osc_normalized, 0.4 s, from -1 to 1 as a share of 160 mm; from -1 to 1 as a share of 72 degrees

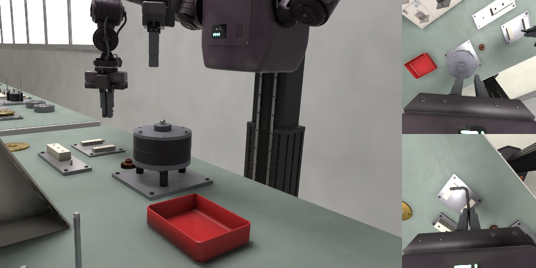R 391 -225 113, -1 -1 -100, -73 69 0, 5. L 405 38 272, 0 0 -100, -57 -83 0, 25. Base. Camera 855 725 293, -64 -74 -22, -76 65 4

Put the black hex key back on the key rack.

[0.007, -0.033, -0.102, 0.004, -0.006, 0.205, 1.00, 0.000, 0.000, 0.000, 0.000, 0.000, 0.000, 0.55, 0.000, 0.000, 0.000]
